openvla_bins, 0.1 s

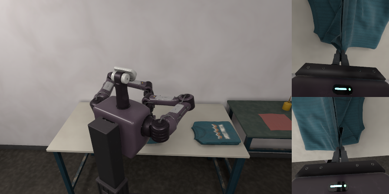R 22 246 1516, 3 79 61, 100 1 -7, 4. L 26 139 1708, 3 79 61, -100 -1 6, 4. Base. Camera 1123, -3 -87 -50

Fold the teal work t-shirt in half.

129 131 129 128 127 130 0 131 131 129 128 128 129 10 128 128 128
